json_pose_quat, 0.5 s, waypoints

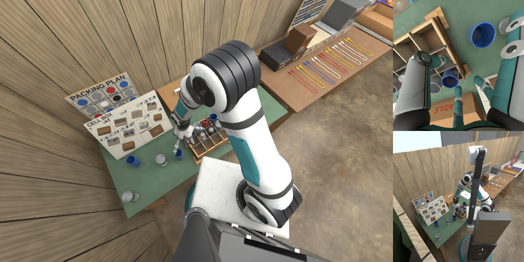R 318 350 147, 0 0 -100, 53 85 0, 70, tips 0 -43 146, 112 -36 129, 26 34 147, -25 34 147, -113 -37 129. Base. Camera 1 204 965, 42 10 -90, 24 -97 0
{"arm": {"position": [0.318, 0.350, 0.147], "rotation": [0.001, 0.278, 0.961, 0.000], "gripper": 0.070, "thumb": [0.000, -0.043, 0.146], "index": [0.112, -0.036, 0.129], "middle": [0.026, 0.034, 0.147], "ring": [-0.025, 0.034, 0.147], "little": [-0.113, -0.037, 0.129]}, "base": [0.000, 0.000, 0.000]}

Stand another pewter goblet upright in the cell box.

{"arm": {"position": [0.221, 0.427, 0.148], "rotation": [-0.002, 0.530, 0.848, 0.000], "ring": [-0.026, 0.034, 0.147], "little": [-0.112, -0.037, 0.129]}}
